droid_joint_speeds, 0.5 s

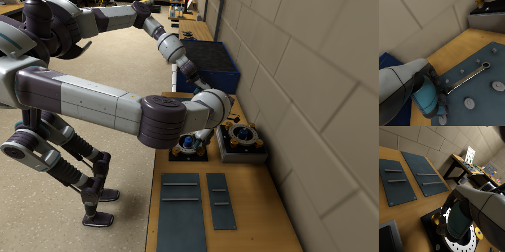R joints 108 19 -108 75 103 -105 -159, 694 -95 862, 0 -1 -100, -81 -58 0, 0, tips 24 43 134, 28 70 136, 9 56 79. L joints 114 60 -123 98 46 -34 66, 754 375 820, 0 0 -100, -100 3 0, 18, tips 24 -32 133, 25 -85 135, 9 -54 92. Torso joints 482. Base. Camera 548 -707 1554, 9 74 -66, 100 -5 8

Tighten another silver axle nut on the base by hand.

[0.00, 0.00, 0.00, 0.00, 0.00, 0.00, 0.00, 1.00, 0.000, 0.000, 0.000, 0.000, 0.000, 0.000, 0.000, 0.000, 0.000, -0.05, -0.02, 0.01, -0.03, -0.04, 0.02, 0.01, 0.85, 0.000, 0.000, 0.000, 0.000, 0.000, 0.000, 0.000, 0.000, 0.000, 0.000, 0.000, 0.000, 0.000]
